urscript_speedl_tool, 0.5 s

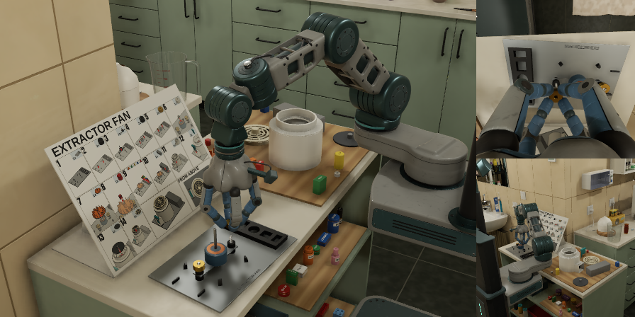R -24 706 1035, 0 100 0, -98 0 -21, 18, tips 0 -18 157, 19 0 157, 0 19 157, -19 0 157. Base. Camera 797, -1 47 88, 100 1 0

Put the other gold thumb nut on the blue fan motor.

speedl(in_tool([0.000, -0.001, 0.014, 0.00, 0.00, 0.00]), a=5)
rq_move(249)
set_thumb([0.000, 0.000, 0.000])
set_index([0.000, 0.000, 0.000])
set_middle([0.000, 0.000, 0.000])
set_ring([0.000, 0.000, 0.000])
set_base([0.000, 0.000, 0.000])
